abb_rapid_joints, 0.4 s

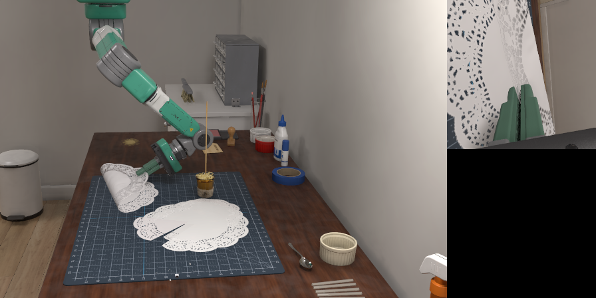R joints -5 86 -134 98 82 -109 95, 346 108 58, 21 -86 -47, 12 -46 88, 2. Torso joints 212. Camera 1898 132 663, -94 14 -32, 15 99 2
MoveAbsJ [-4.6,85.9,-134.3,98.4,82.3,-109.0,94.7], vmax, fine, tool0;
g_MoveTo 1.6;
Set_torso [212.0];

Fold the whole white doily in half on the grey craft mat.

MoveAbsJ [-5.0,83.5,-131.9,96.6,80.4,-103.8,94.5], vmax, fine, tool0;
g_MoveTo 0.0;
